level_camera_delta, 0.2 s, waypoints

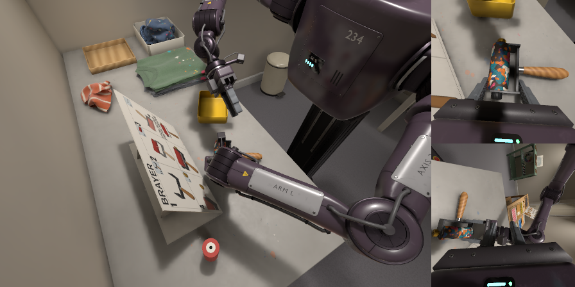R 67 436 437, 43 50 -75, 18 -86 -47, 30. L 33 642 378, 3 82 57, 100 0 -5, 65. Camera 669, 1 81 58, 100 -1 0

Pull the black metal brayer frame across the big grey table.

R500500500 L505487495502498501460
